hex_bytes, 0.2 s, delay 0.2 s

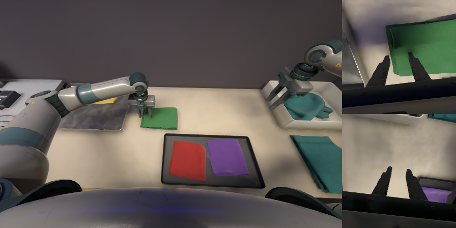R 505 480 396, 0 100 0, -4 0 -100, 39. L -158 620 412, -6 100 0, 100 6 -4, 50. Base. Camera 661, 0 83 56, 100 0 0

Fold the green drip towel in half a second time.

800800800800800800B238057FE8287F38057F2961800800800
